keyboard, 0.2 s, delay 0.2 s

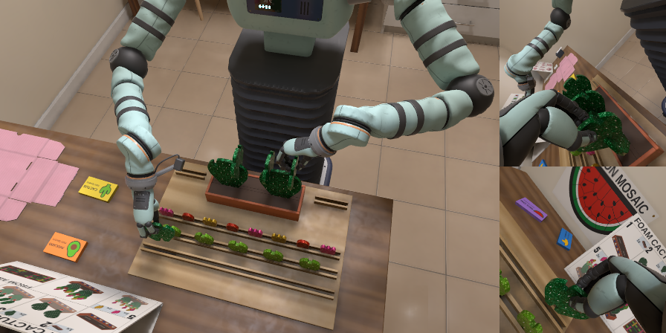R -266 791 376, -1 100 -1, -12 -1 -99, 6, tips 13 29 104, 18 47 105, 3 48 105. L 62 734 495, -4 100 -2, 98 4 -21, 9, tips 12 -28 104, 18 -49 106, 3 -51 105. Base. Camera 934, -5 83 56, 100 6 0

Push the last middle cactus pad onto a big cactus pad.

R> d5 r20 w25 q10 x2 L> a14 r15 s13 i1 q5 l1 z6 thumb 0 1 0
